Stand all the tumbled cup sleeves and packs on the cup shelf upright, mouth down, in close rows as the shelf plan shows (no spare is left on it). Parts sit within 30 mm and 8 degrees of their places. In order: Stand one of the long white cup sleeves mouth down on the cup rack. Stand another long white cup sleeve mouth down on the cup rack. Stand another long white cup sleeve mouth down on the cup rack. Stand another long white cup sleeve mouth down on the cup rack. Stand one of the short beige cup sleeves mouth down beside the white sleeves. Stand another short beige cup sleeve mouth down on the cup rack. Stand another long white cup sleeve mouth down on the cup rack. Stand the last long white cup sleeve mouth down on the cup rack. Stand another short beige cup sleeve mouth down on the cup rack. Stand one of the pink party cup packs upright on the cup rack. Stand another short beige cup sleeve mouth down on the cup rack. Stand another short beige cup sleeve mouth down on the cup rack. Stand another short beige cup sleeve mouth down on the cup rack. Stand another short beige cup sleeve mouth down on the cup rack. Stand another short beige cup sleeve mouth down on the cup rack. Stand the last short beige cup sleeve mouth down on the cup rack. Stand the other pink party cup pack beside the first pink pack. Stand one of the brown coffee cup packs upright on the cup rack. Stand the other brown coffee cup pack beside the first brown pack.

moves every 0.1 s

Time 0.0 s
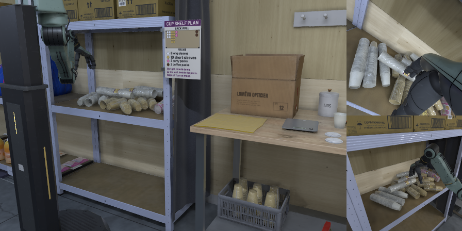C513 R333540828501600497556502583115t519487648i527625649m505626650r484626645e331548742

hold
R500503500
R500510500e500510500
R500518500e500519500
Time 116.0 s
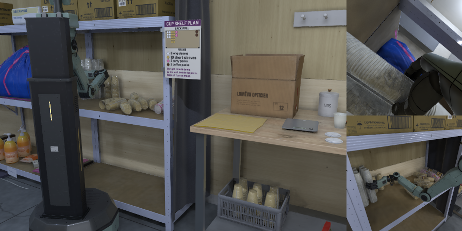C513 R312570929476500597403507476061t520516649i527596650m505596650r484597645e342583803

hold
hold
hold
R500502502501500500500
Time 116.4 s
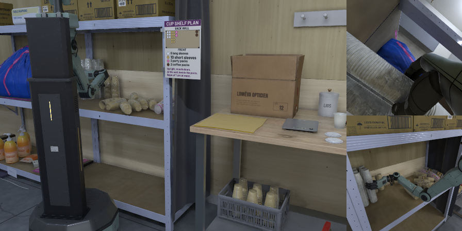C513 R312570929475500597403507475061t520516649i527596650m505596650r484597645e342583803

R500503504501500501500
R499504504501500501500
R499504504502500501500
R499504503
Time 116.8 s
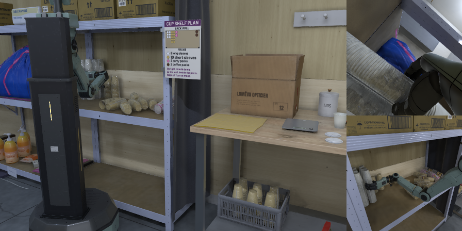C513 R311571931475497597403506476061t520516649i527596650m505596650r484597645e342582803

R499504501
R499504500
R500504499
R500504499
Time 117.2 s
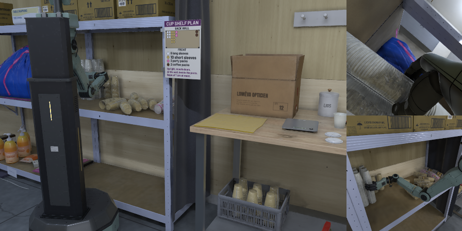C513 R311573931475497597403506476061t519516649i526596650m505596650r484597645e342582803

R500499500
hold
hold
hold
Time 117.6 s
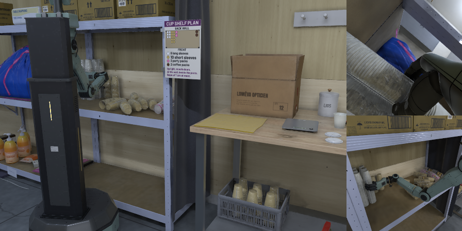C513 R311573931475497597403506476061t519516649i527596650m505597650r484597645e342582804

hold
hold
Rt492491499i500511500m500511500r500512500
Rt490481498i500517499m500514500r500517500
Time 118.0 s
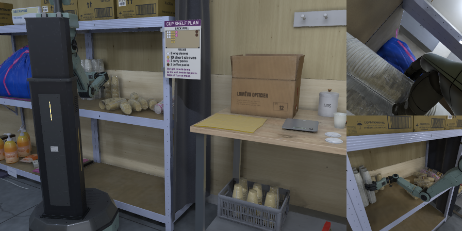C513 R311573931475497597403506476066t517515649i527600650m505601650r484602646e342582804

Rt491482498i499517499m500515500r501517500
R500500499t496484498i500511499m500509500r500508499
Rt499498499i500498500m500499500r500497500
Rt500504500i501494501m500495500r499493500
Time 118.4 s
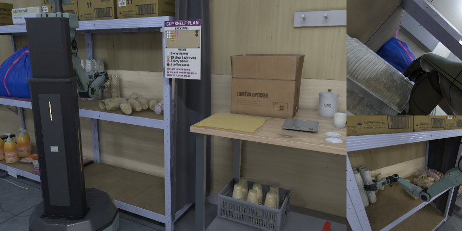C513 R311573931475497597403506476094t510498647i526612649m505611650r484612645e342582803

Rt501508501i501493501
Rt501507501m500497500r500497500
hold
Rt500503501
Rt500502500
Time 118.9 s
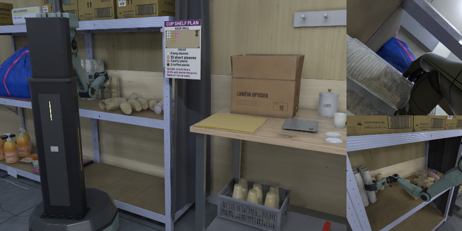C513 R311573931475497597403506476082t510506648i527607650m505606650r484607645e342582803

R500500500t502502501
Rt501501500
Rt503501500
R501500497t504501500
R504500486t506501500
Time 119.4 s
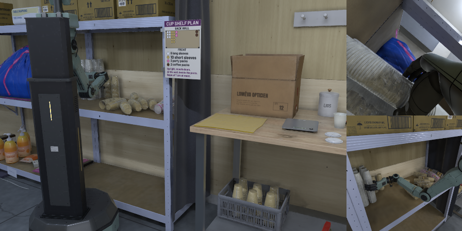C513 R311573930475497597403506476080t514507648i527607650m505606650r484607645e342583803

R508500473500500501500t506500500
R514499462498502502500t500499500
R520499457495504505500t495499500
R526498463490509510500t493500500
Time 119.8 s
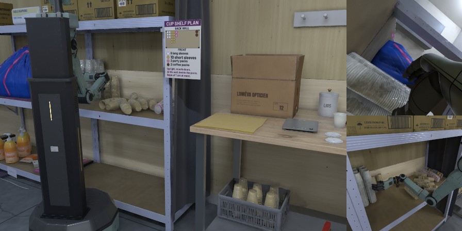C513 R319573913480502598402499480081t514507648i527607650m505606650r484607645e342591790

R531497474485514515500
R533497481484516517500
R533498485484516517500
R534499487484516518500
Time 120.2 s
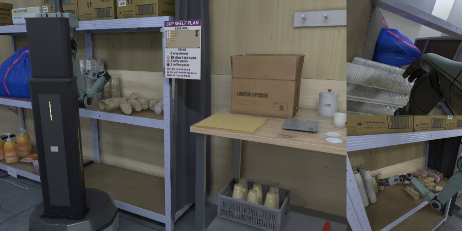C513 R333571905501525597404472508080t511507648i527607650m505606650r484607645e342596778

R534499489485517518500
R534499490486517518500
R535499491486517518500
R534500491487518518500
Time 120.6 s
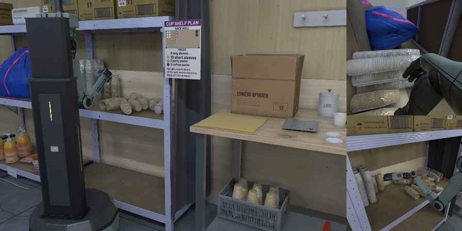C513 R349571900514548586421453539080t511507648i527607650m505606650r484607645e343597773

R535500491487518519500
R536500492488518519500
R537500493489519518500
R536501493489519518500
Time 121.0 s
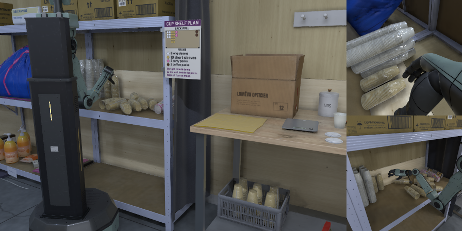C513 R365571897519568571452444567080t511507648i527607650m505606650r484607645e345597773

R536502494489520518500
R535501494490520518500
R535501494490520517500
R535503494490521517500
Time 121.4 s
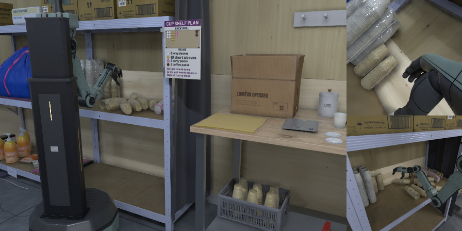C513 R382572895517583553491448585080t511507648i527607650m505606650r484607645e349595777

R535503495491521517500
R534503494492521517500
R532503494492522517500
R532504494491522516500
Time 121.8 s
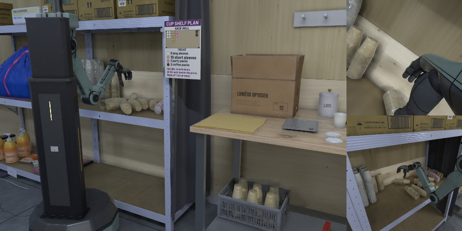C513 R397573892507592538533462586080t511507648i527607650m505606650r484607645e354591783

R532504494491522516500
R531505494492523515500
R530506494492523515500
R528507495492523515500
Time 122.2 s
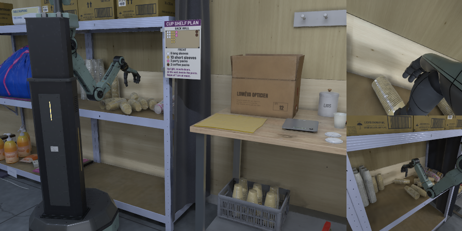C513 R412576890495596526568485572080t511507648i527607650m505606650r484607645e361586791

R527508495493523514500
R526510495493523514500
R523511495493522513500
R520513496494520511500
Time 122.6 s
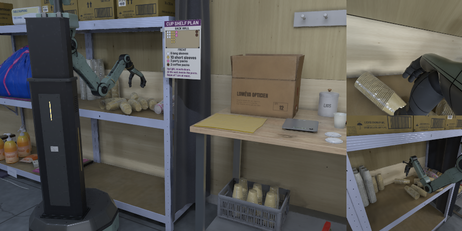C513 R424581887481596520589508544080t511507648i527607650m505606650r484607645e367579798

R515516496495517509500
R508519497496512506500
R503520499497507504500
R500513500
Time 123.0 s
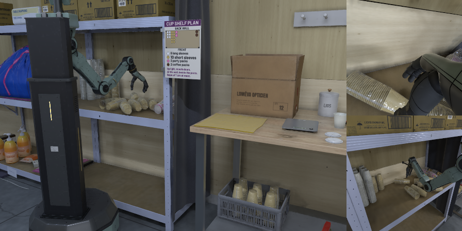C513 R427589886475595518594519528080t511507648i527607650m505606650r484607645e369576800

hold
hold
hold
R498510501t509498501i500501500m500501500r500501500
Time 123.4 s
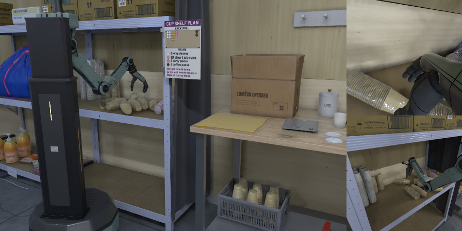C513 R427590886476595518594519529080t511507648i527607650m505606650r484607645e369577800

R495522502500501499500
R493528503
R493529503t502499500
R494526502
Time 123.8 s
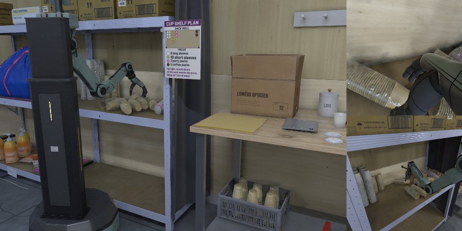C513 R424602888476595518594518528083t519505649i527607650m505607650r484608645e365580797

R495522501
R496517502
R497513501
R498508500
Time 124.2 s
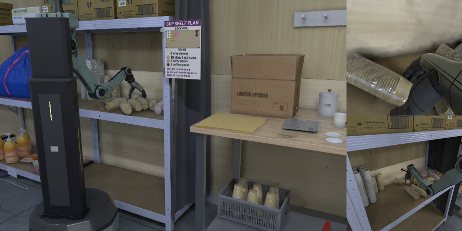C513 R423609888476595518594518528083t519505649i527607650m505607650r484608645e363583795

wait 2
Rt500501500m500498500r500498500
Rt500504500i500496500m500495500r500495500
hold
Rt500504500m500495500r500495500
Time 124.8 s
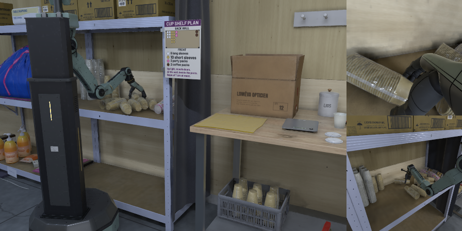C513 R423610888476595518594518528077t520508649i527604650m505603650r484604645e363583794

Rt500504500i500496500m500495500r500495500
Rt500504500i500496500m500495500r500495500
Rt500504500i500496500m500495500r500495500
Rt500504500i500496500m500495500r500495500
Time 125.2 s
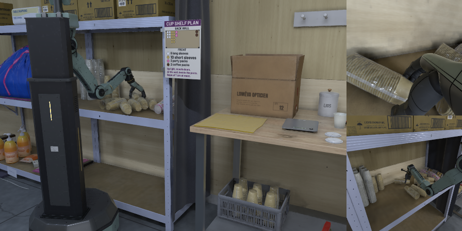C513 R423610888476595518594518528068t520512649i527600650m505598650r484598645e363583794

Rt500504500i500496500m500495500r500495500
Rt500504500i500496500m500495500r500495500
Rt500499500i500495500m500495500r500495500
Rt500507499i500497499m500498499r500497500
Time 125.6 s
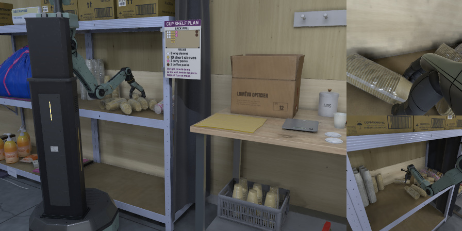C513 R423610888476595518594518528062t520514649i527597650m505593650r484592646e363583794

Rt501523497i500489499m500495499
Rt503539492i500482497m500492498
Rt503541490i500478496m500489497
Rt503541489i499474495m501485496r500499500
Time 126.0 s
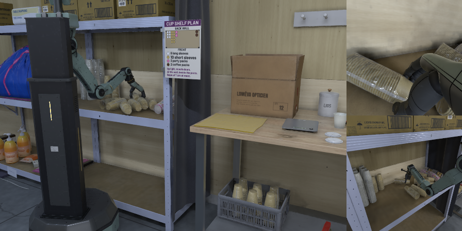C513 R423610888476595518594518528057t520519648i527596650m505593650r484591646e363583794

Rt503540490m501484496r500493499
hold
hold
R501487500
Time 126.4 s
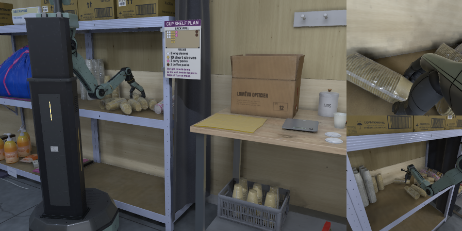C513 R423609888476595518594518528057t520518649i527595650m505592650r484589645e363583794

R502474500500499500500
R499468502501494498500
R494468504502487496500
R489472507503481494500
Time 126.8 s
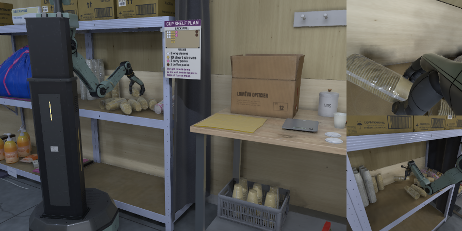C513 R421595890479596517590513541057t521518649i527595650m505592650r484588645e365581797

R486479509504479493500
R486486508504481493500
R489490506504484494500
R494495504503491497500
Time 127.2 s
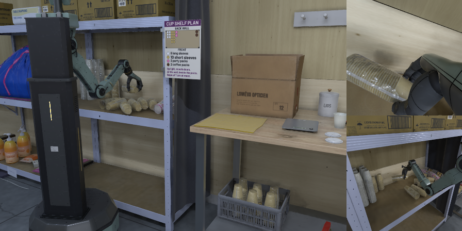C513 R415589893484597517577501564057t520518649i527595650m505592650r484588645e364582795

R498499501
Rt501541489m500486497r500495499
hold
R498498501501499500500
R489493506502494498500
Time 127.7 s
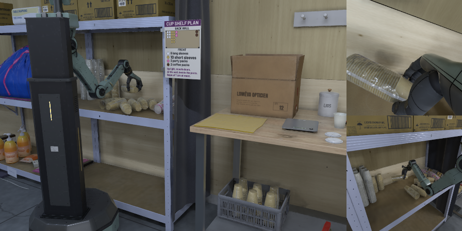C513 R415589893484597518576501565056t520518649i526595650m504591650r484588645e363582795

R480487512503488495500
R476486514504483492500
R474487513506479491500
R475489512507477490500
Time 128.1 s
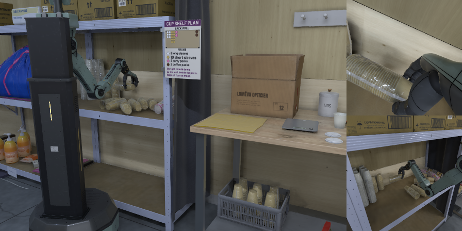C513 R404584899490597520557489581056t520518649i526595650m504591650r484588645e361583795

R475489512508476489500
R476490513508476488500
R476491512508476488500
R476491512509477488500
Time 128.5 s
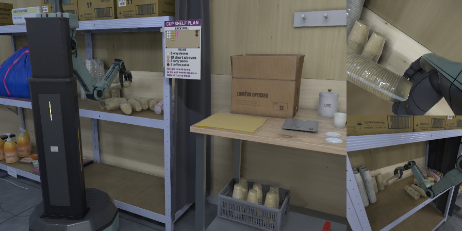C513 R392579904499596529520471594056t520518649i526595650m504591650r484588645e358585793

R477492512509477488500t500541489i501475496
R478493511509477488500
R478493511510477488500
R477494510510477487500
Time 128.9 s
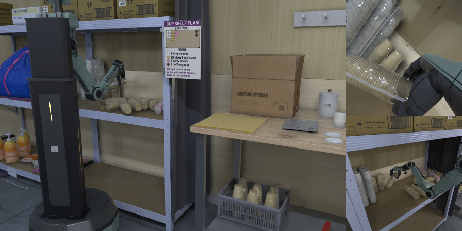C513 R382576909505590544480458589056t519518649i527595650m505591650r484588645e358586793

R477494510510478487500
R478494510511478488500
R478495511512478488500
R478495511512478487500
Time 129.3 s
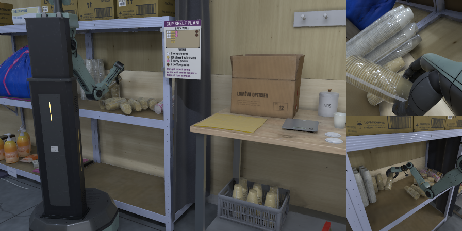C513 R371574913505580560443453568056t519518649i527595650m505591650r484588645e358585794

R478495510512478487500
R477496510512479487500
R478497510513480487500
R479497510513480487500
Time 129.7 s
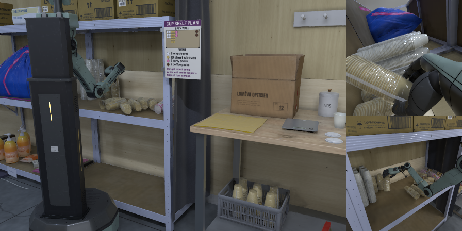C513 R361572917499566575416458536056t519518649i527595650m505591650r484588645e358582799

R479498510513479487500
R479499511514480487500
R479501511515480488500
R480502511515480488500
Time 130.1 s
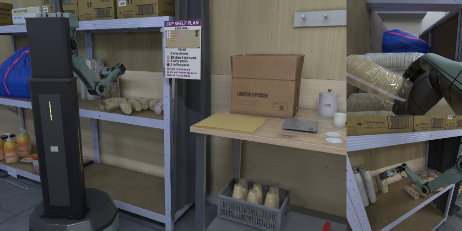C513 R352572922485549586404473499056t519518649i527595650m505591650r484588645e359577805

R480503512516481488500
R480505513516483488500
R481507513515485489500
R484509514513487491500
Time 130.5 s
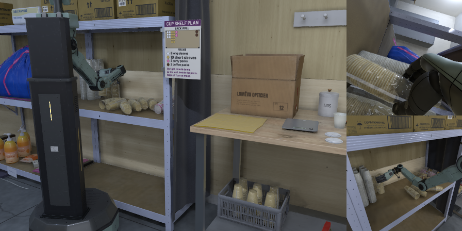C513 R343575927469531590405494469056t519518649i527595650m505591650r484588645e359570813

R486510514510490493500
R491510513506495496500
R495509511503498498500
R497505506
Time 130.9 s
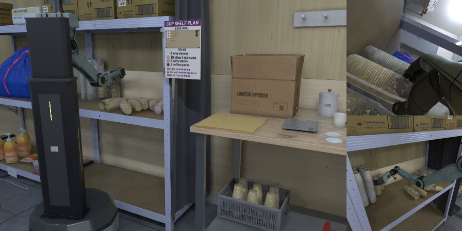C513 R339579933462524589409504460056t519518649i527595650m505591650r484588645e359563819

hold
hold
hold
hold
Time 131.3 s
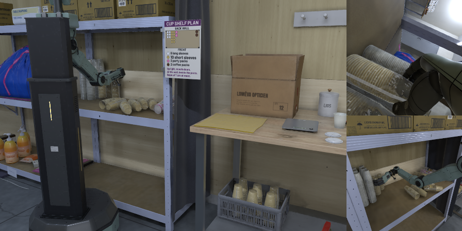C513 R338580934462524589409505460056t519518649i527595650m505591650r484588645e359563820

R500502502
R500503503499500500500
R500503504
R500503504499500499500
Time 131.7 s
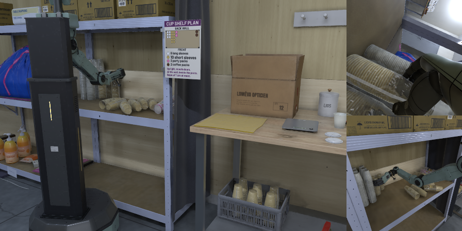C513 R338581935462525589409504460056t519518649i527595650m505591650r484588645e359561821

R499503504
R500503503
R500504500
R500504499
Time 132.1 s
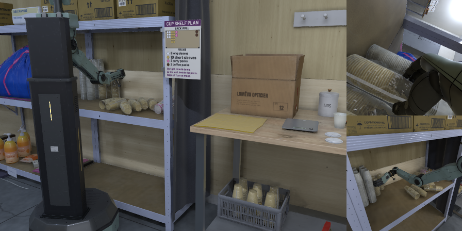C513 R338583936462525589409505459056t519518649i527595650m505591650r484588645e359560822

R500504499
R500503500
R500504500
R500504500
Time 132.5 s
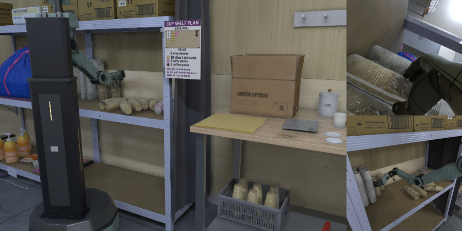C513 R338584936462525589409505460056t519518649i527595650m505591650r484588645e359560822

R500500500
Rt503541489i499476495m501486496
R500500500
hold
